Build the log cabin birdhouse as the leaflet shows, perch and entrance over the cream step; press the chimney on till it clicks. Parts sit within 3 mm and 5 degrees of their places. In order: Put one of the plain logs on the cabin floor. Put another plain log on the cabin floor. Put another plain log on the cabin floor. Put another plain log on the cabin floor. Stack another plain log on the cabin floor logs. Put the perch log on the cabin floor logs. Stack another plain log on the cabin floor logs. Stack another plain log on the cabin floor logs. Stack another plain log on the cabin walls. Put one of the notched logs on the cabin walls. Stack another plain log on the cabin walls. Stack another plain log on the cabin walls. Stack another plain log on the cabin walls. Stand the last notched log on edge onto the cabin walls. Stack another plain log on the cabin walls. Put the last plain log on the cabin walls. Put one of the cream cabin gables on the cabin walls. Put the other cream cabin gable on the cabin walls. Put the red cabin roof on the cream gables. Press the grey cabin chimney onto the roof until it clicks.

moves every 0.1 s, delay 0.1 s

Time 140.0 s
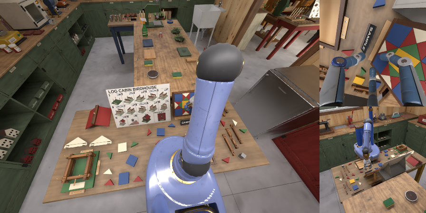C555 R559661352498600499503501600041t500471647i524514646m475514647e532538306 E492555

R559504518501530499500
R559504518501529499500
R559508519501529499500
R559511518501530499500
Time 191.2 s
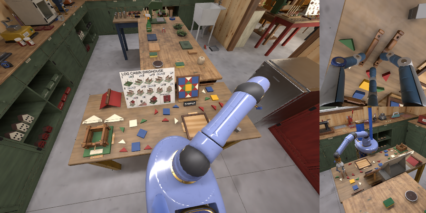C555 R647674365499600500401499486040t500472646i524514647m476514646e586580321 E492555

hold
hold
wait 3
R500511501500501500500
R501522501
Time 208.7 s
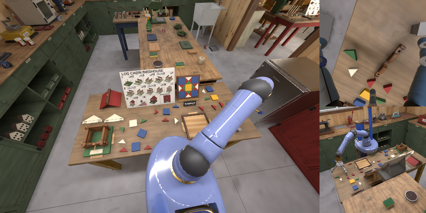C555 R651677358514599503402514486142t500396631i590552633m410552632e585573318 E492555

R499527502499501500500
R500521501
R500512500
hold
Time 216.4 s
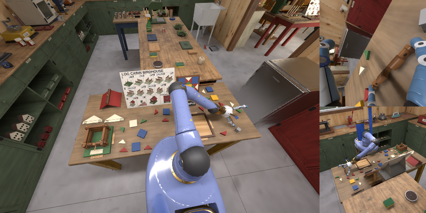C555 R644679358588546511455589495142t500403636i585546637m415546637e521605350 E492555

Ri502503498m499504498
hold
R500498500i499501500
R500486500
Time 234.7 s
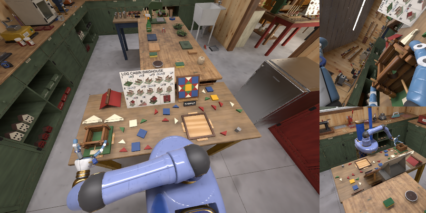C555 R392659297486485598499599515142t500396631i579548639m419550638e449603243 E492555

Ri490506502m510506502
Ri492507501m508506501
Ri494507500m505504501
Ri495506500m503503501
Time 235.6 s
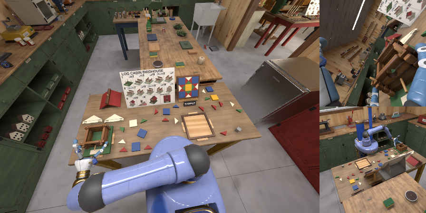C555 R392659297486486598499599514142t500396631i581559635m418557635e450603243 E492555

Ri505497498m494497498
R500496500i507495498m494497498
R501489500i506496498m495497498
R501483500
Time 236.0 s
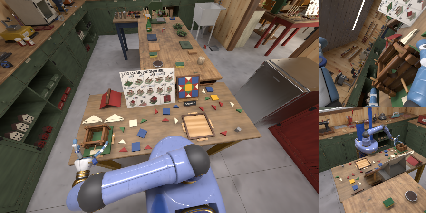C555 R392658297486486598499599514142t500396631i588554633m411553633e450603243 E492555

R500483500
R500487500
R500493500
R500498500500500500500
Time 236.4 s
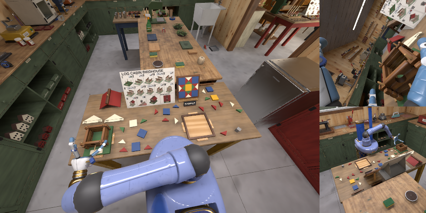C555 R392652297486486598499599514142t500396631i590552633m410552632e451597243 E492555

hold
hold
R501489500t500504504i496497503m504498503
R501478500t500509508i491494507m509495507
R501475500t500511509i490494508m511494508
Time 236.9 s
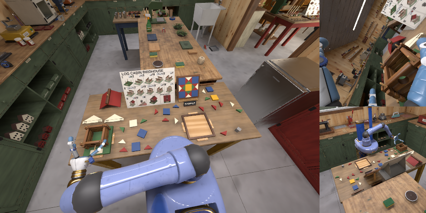C555 R392649297485486598499599514142t500399633i588551634m412551634e451595243 E492555

R500479501t500512509i490494508m509495507
R500488501t500512508i490494508m510494507
R500496500t500511505i489494506m510494506
Rt500510503i488493504m510494505
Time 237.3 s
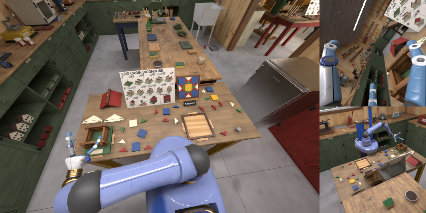C555 R392642297485486598500599514142t500412644i577544643m422545642e453588243 E492555

Rt500508501i489494501m509495502
Rt500504500i490494500m509495501
Rt500503500i490494500m511494500
Rt500505500i490494500m510494500 B502498500
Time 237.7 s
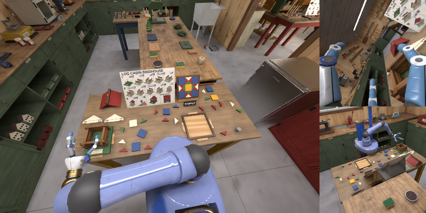C555 R392641297486486598499599514131t500424647i561535647m436537647e453588243 E492555

Rt500510500i490494500m510494500 B509492500
Rt500510500i490494500m510494500 B520484500
Rt500509500i490494500m510494500 B530475499
Rt500508500i490494500m510494500 B537469499
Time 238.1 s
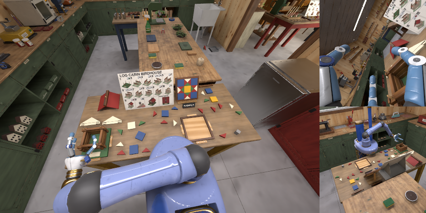C555 R392641297486486598499599514104t500435647i548528647m449529647e452588242 E492555

Rt500508500i490494500m510494500 B541466500
Rt500509500i490494500m510494500 B540466500
Rt500510500i490494500m510494500 B537469499
Rt500510500i489494500m510494500 B530476499
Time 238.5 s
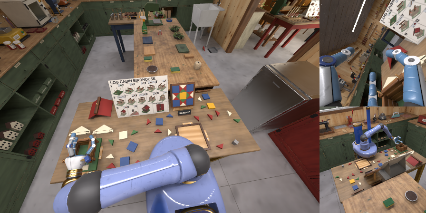C555 R392641297486486598499599514078t500445647i536521647m462522647e451588241 E492555

Rt500510500i490494500m511494500 B520484500
Rt500512500i495498500m510495500
Rt500512500i496498500m505498500
Rt500513500m503498500
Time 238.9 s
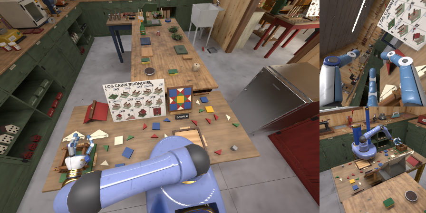C555 R392641297485486598499599514052t500460647i526515647m474515647e453588243 E492555

Rt500504499i494497499m505497499
Rt500513495i482490492m518489492
Rt500502500i499499500m501499500
Rt500509498i493496497m507496497
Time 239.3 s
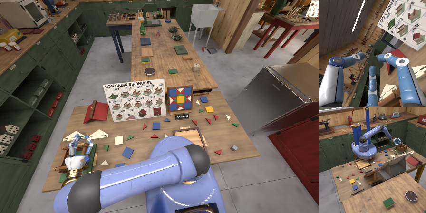C555 R392641297486486598499599514033t500470645i519511645m481511645e453588243 E492555

Rt500498502i510505503m491505503
hold
hold
R515501501497510500500i503502501
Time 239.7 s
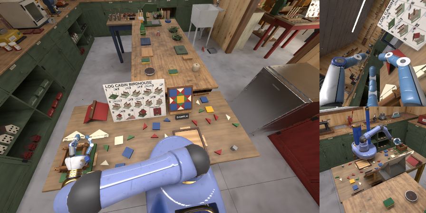C555 R392641297486486598499599514037t500472646i522513646m478513646e453588243 E492555

R532503502495521500500i501501501
R545505503493530501500m499501501e500504498
R554506505491536502500e499506494
R558506504491539503500e499505497
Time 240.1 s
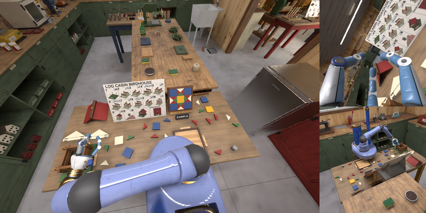C555 R408643298518494598502600506041t500472646i524514647m476514646e453588244 E492555

R559506505491541504500e497501510
R558506506491541505500e496495522
R559506507492541506500e497487533
R560505507493540507500e499481539
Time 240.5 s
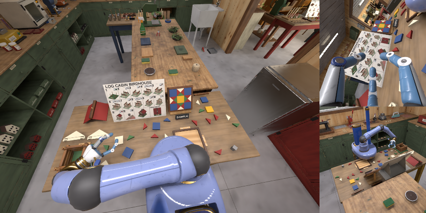C555 R435646300569508572495600494041t500472646i524514647m475514647e452588247 E492555

R561505508494541508500e503477542
R561505508496541509500e507475542
R562505508498541510500e511473543
R563506508499541510500e516472544
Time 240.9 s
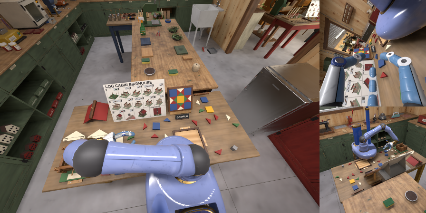C555 R462649301595522521479598495041t500472646i524514647m475514647e453578263 E492555

R563505509499541510500
R564505509501541510500
R564505508503540510500
R565505507505540509500
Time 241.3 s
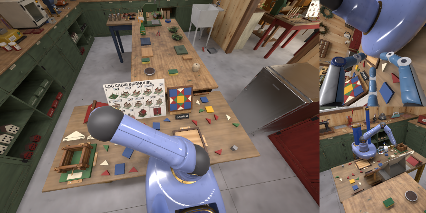C555 R489652303587535465467594513041t500472646i524514647m475514647e462566282 E492555

R566505507506540508500
R567506507507540507500
R567506507508539506500
R567505507509539505500e546494545
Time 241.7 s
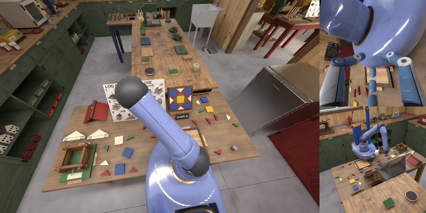C555 R516655304549548428473587540041t500472646i524514647m475514647e477558302 E492555

R568505507509539504500e550499545
R567506507510540502500e558503544
R567506509511542500500e565507541
R565506513511543498500
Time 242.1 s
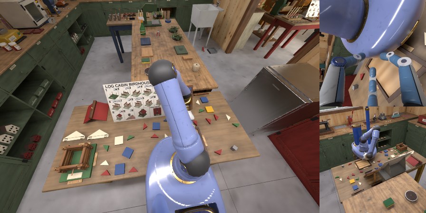C555 R539658307505559419496581559041t500472646i524514647m475514647e500557322 E492555

R562507517511544496500
R556507524510544494500
R548507532509545492500
R538507542508545491500e545514506
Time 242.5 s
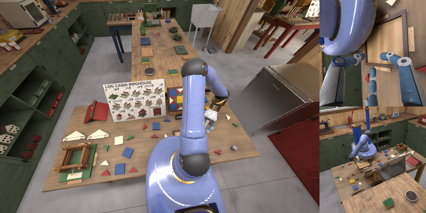C555 R566662318457572446546569556041t500472646i524514647m475514647e530563335 E492555

R530507548508545490500e531511503
R524507553506544490500e519508502
R519506557504543490500e509505502
R514506559503542489500e498503502
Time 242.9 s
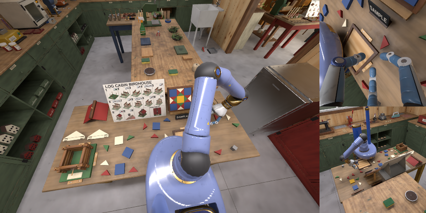C555 R578665340446583486581556517041t500472646i524514647m475514647e545569337 E492555

R511506560502541489500e489503504
R509506560500540490500e484506506
R509507561498540491500
R508506561497540491500
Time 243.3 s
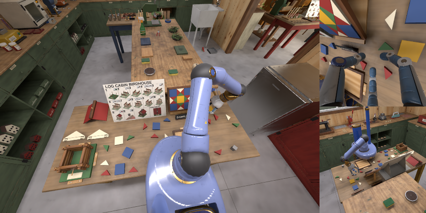C555 R584668367460590514584543466041t500472646i524514647m475514647e542572339 E492555

R508506562496540491500
R507506563494540492500e478524513
R507507562493540493500e483531514
R506507559494537494500e491534513
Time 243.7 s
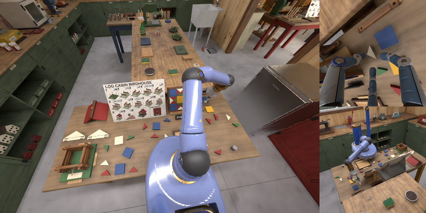C555 R589671393482596522553529420041t500472646i524514647m475514647e534579344 E492555

R506505553495533495500e500534511
R504504537496523497500
R501503521498513498500
R500501510500507499500
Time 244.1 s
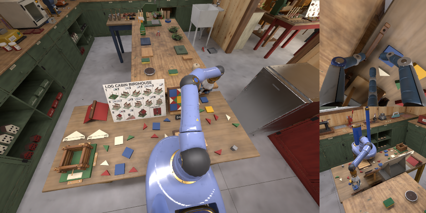C555 R592674412496598518518519403041t500472646i524514647m475514647e534593348 E492555

R499500505
R500500502
hold
hold
hold
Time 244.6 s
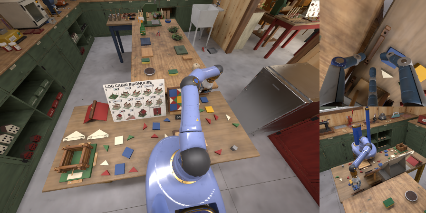C555 R592674414497598519514519403041t500472646i524514647m475514647e535595349 E492555

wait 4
R499499500
hold
hold
hold
R503511501
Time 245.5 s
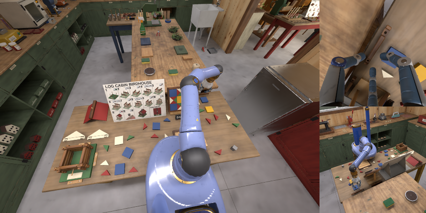C555 R592673414497598519514519403041t500472646i524514647m475514647e535595349 E492555

R506521502500499500500
R505523502
R503520501
R500517501
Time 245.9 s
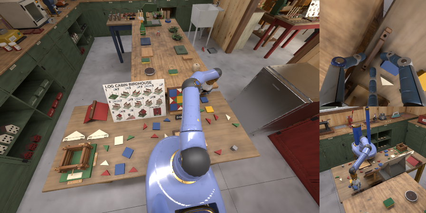C555 R594681415497598518515519403041t500472646i524514647m475514647e538599349 E492555

R500515500
R501508500
hold
hold
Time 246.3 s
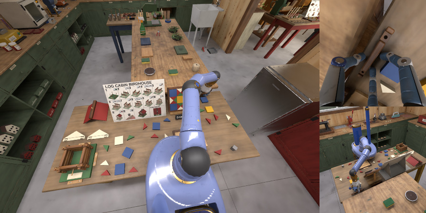C555 R594687415497598519515519403041t500472646i524514647m475514647e539602350 E492555

Rt500502500i497498500m503498500
Rt500508500i492496500m508495500
R500500500t500512500i489494500m511493500
Rt500507500i495497499m505497499
Rt500508497i489493495m511493495
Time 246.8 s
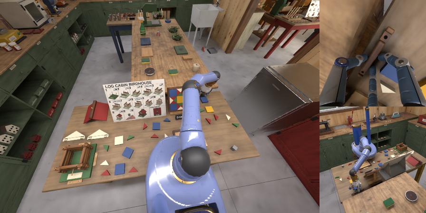C555 R594687415497598519515519403026t500479647i518511647m482511647e539602350 E492555

Rt500518490i477486485m523486485
Rt500527482i468480473m532480473
Rt500529482
R500498499t500529482i476481477m525481477
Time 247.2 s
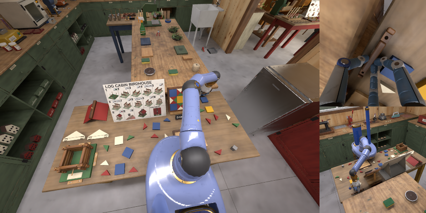C555 R594687415497598519515519403009t500482646i505508642m494508642e539602350 E492555

R500486498e496495500
R500474493
R502476474t500529482
R503485454
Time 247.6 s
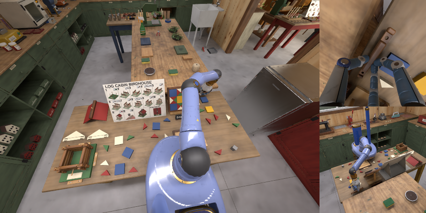C555 R594683414497598519515519403009t500482645i505508642m495508642e537599349 E492555

R502489444e478470493
R501490442e481473492
R496490443m524481477e482472490
R488491445e480472488
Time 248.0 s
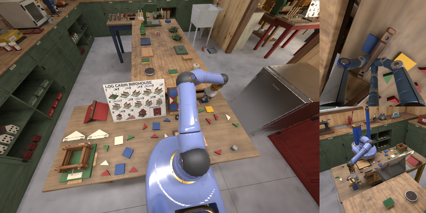C555 R595676395497598520515520403009t500482645i505508642m495508642e528585346 E492555

R473492451e472474485
R461495459t500528483e464475482
R454498464e461478480
R455500467e463482480
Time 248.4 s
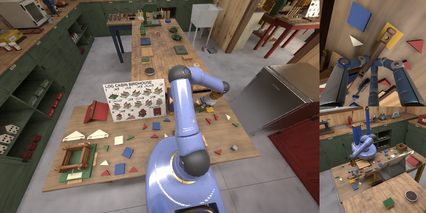C555 R584672370498598520515520403009t500482645i505508642m495508642e516573340 E492555

R461501472i477481478e470486481
R471501479e478489485
R484501489e488495492
R495500497
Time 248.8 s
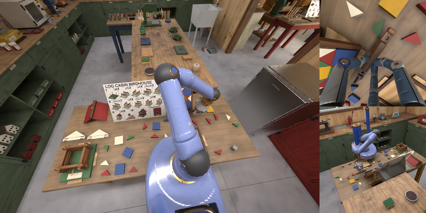C555 R568672358498598519515520403009t500482645i505508642m495508642e503566331 E492555

hold
R500500500
hold
B499503500
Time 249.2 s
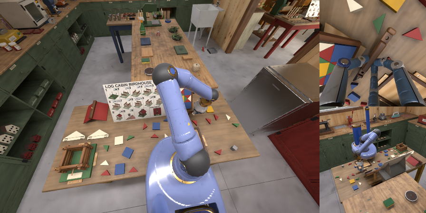C555 R566672357497598519515519403009t500482645i505508642m495508642e502566331 E492555

B497508500
B495513500
B493518500
B491524500
